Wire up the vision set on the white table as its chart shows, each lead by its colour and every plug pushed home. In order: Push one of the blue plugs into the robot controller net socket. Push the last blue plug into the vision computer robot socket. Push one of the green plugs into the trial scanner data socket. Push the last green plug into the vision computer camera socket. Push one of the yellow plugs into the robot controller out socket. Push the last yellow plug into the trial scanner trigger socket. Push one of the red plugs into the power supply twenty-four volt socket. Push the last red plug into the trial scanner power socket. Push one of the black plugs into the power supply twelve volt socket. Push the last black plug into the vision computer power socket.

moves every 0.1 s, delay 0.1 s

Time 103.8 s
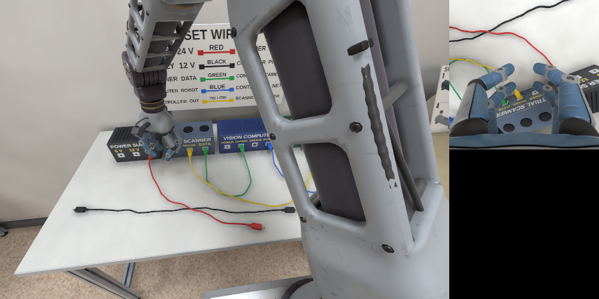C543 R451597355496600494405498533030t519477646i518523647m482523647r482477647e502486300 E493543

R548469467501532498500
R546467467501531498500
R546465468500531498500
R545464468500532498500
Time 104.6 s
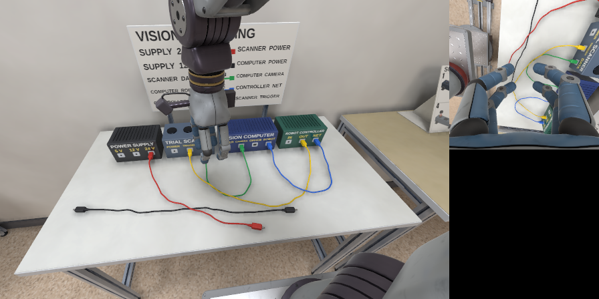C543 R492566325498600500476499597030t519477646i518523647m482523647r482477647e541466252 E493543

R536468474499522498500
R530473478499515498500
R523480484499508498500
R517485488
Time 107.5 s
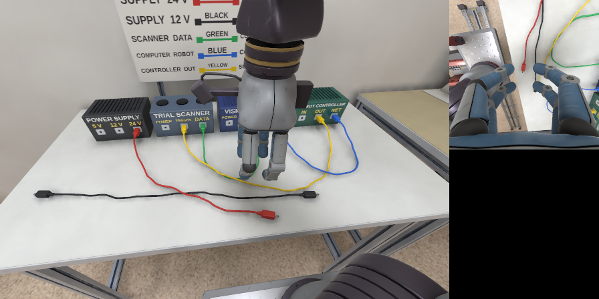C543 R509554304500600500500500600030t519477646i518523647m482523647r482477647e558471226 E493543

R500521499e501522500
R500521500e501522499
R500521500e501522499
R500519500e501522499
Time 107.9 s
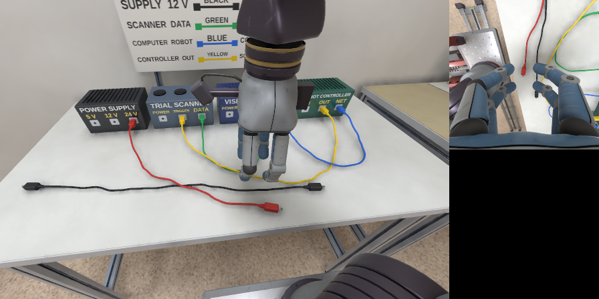C543 R509554303500600500500500600030t519477646i518523647m482523647r482477647e558472226 E493543

R500514500e501521498
R500509500e501514498
hold
hold
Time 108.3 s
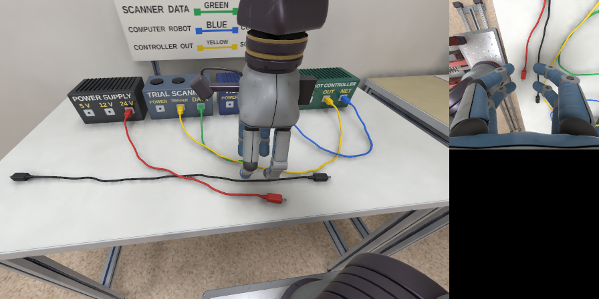C543 R509552303500600500500500600030t519477646i518523647m482523647r482477647e558472225 E493543

hold
hold
hold
R505511500500503500500t500503500i500497500m500497500r500503500
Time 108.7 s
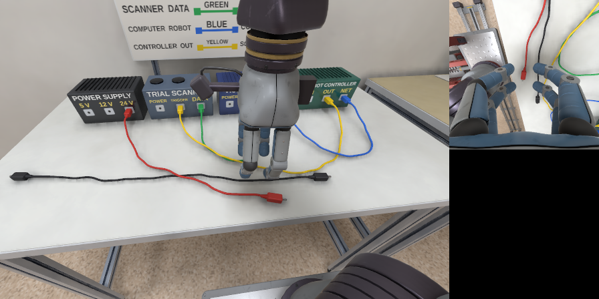C543 R509553303500600500500500600030t519477646i518523647m482523647r482477647e558472225 E493543

R510522500500506500500t500504499i500494498m500493498r500506498
R514532499500508500500t500513496i500481493m500480493r500519493
R516537499501510500500t500501500i500499500m500499500r500501500
R514539499501510500500t500505499i500493499m500493498r500507499
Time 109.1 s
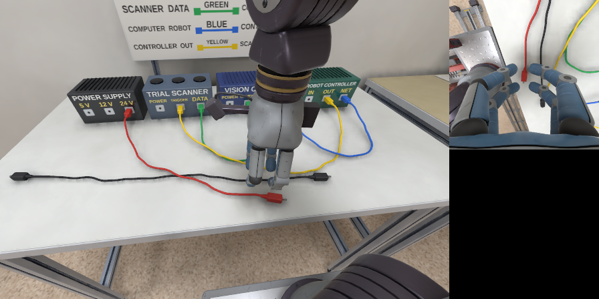C543 R513563303500600500510500600011t519485644i518512643m482512644r482488643e557472224 E493543

R510536499500507500500t500495503i500509504m500509504r500491504
R506527499500504500500i500506502m500506502r500494502
R503518499t500498501i500503502m500503502r500497502
R501510500t500504500i500496500m500496500r500504500
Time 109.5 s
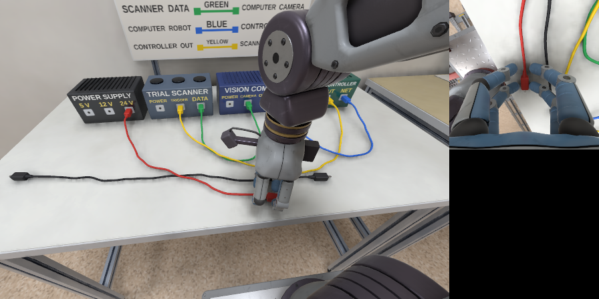C543 R517576303499600500519500598020t519482647i518518646m482518646r482482646e553471227 E493543

Rt500506500i500495500m500495500r500505500
R500502500i500495500m500495500r500505500
Rt500505500i500496500m500501500r500499500
Rt500505500i500495500
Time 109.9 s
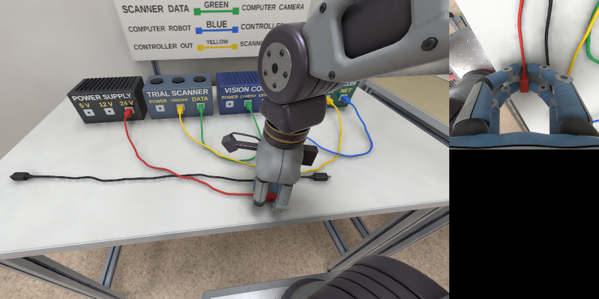C543 R517578303500600500519500598010t519487647i518513646m482515647r482485647e553470228 E493543

Rt500505500i500495500m500501500
Rt500505500i500495500
Rt500505500i500495500
Rt500506500i500494500
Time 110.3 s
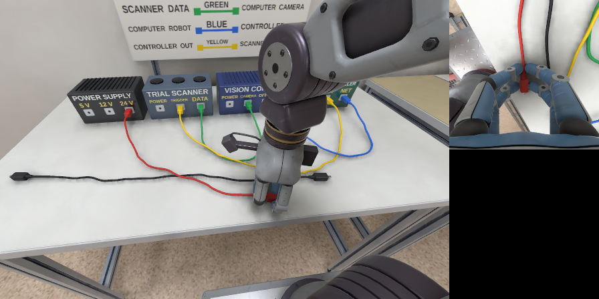C543 R517578303499600500519500598002t519491647i518509647m482516647r482484646e553470228 E493543

Rt500507499
Rt500509496i500489495m500491497r500509497
Rt500522488i500471483m500472487r500527487
R500501500t500532478i500457468m500459474r500540475
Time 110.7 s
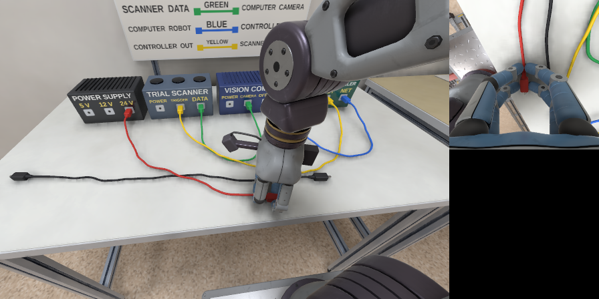C543 R517578303499600500519500598001t519492648i518509648m482514646r482486646e553470227 E493543

R499492501t500535476i500454464m500457470r500542471
R497480502500499499500r500542471
R490470507500495499500
R481468513500488500500
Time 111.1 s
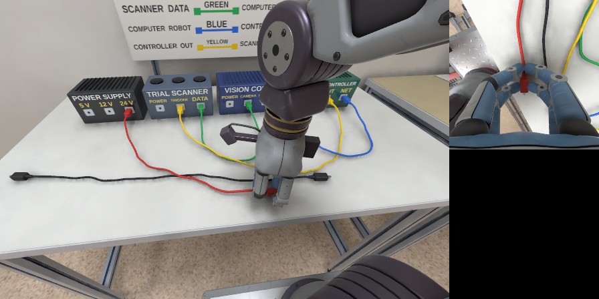C543 R515570304500600500516500599000t519493648i518508647m482512646r482487645e554471226 E493543

R471476520500479500500
R465486524500472500500
R462495527500469501500
R462498527500468501500
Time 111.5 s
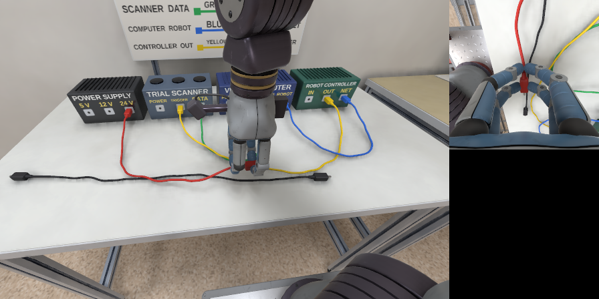C543 R504563312500600500484500599000t519493648i518508647m482512646r482487645e552469235 E493543

R461500527500468501500
R461500526500468501500
R462500526500468501500
R462499527500468501500
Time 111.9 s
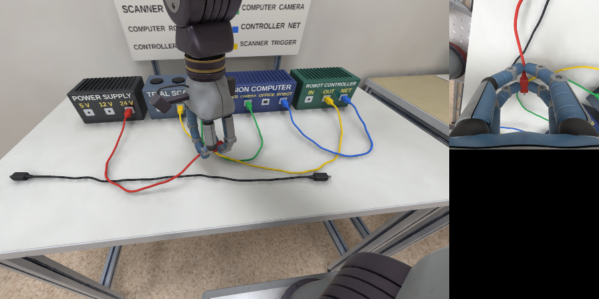C543 R485563325499600500436500577000t519493648i518508647m482512646r482487645e539466256 E493543

R461499527500468500500
R462500527500468500500
R462500526500468501500
R462500526500468501500
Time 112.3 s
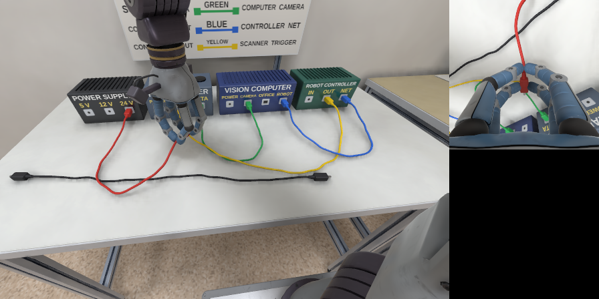C543 R470562336500600499410501544000t519493648i518508647m482512646r482487645e529468267 E493543

R461501527500468501500
R463504529500470501500
R469509529500476501500
R475514528500484500500
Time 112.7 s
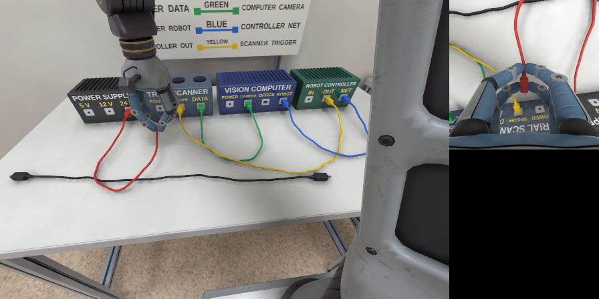C543 R455563348500600498400500500000t519493648i518508647m482512646r482487645e517473280 E493543

R485515522501492500500
R493514515
R498508508
hold
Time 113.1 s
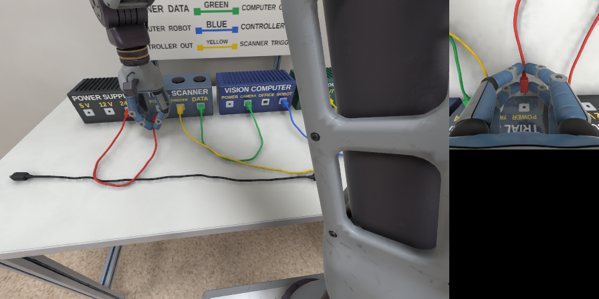C543 R449570356500600498401500489000t519493648i518508647m482512646r482487645e508478290 E493543

hold
hold
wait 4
R500500506499499501500
R500500512
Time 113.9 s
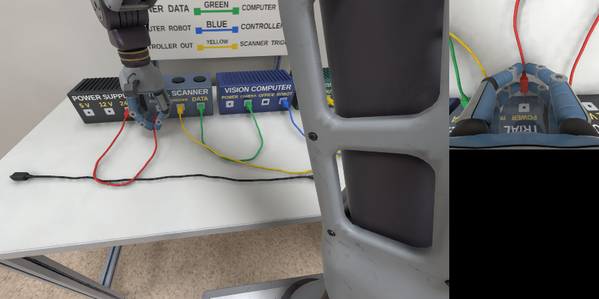C543 R449570356500600499401500489000t519493648i518508647m482512646r482487645e508478290 E493543

R500500516498499501500
R499500516
R500500514
R499500510
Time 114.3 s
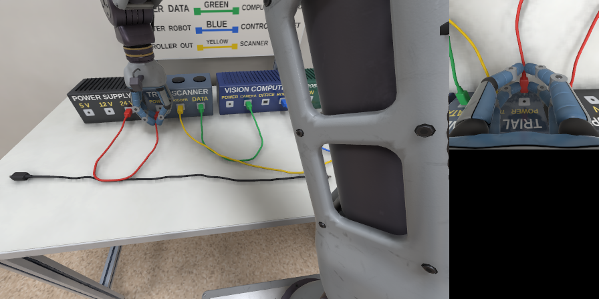C543 R449570363499600496401498488000t519493648i518508647m482512646r482487645e507481295 E493543

R499500508
R499500507
R499500507
R499500507
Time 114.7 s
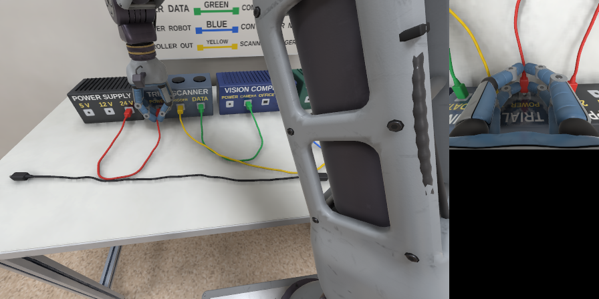C543 R448569366499600497401498488000t519493648i518508647m482512646r482487645e506482297 E493543

R499500507
R499500508
R499500510
R499500511
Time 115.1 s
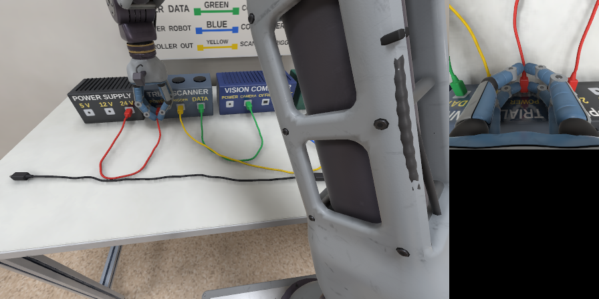C543 R448569368499600496401499488000t519493648i518508647m482512646r482487645e505483298 E493543

hold
R500501507501500501500
R500501504
R500500502
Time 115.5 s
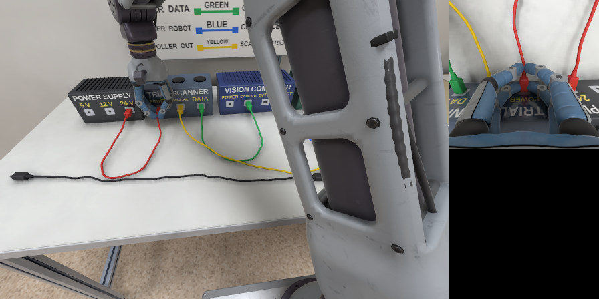C543 R448569369499600496401498488000t519493648i518508647m482512646r482487645e505484299 E493543

R500500500
R501501498
R501501498
hold
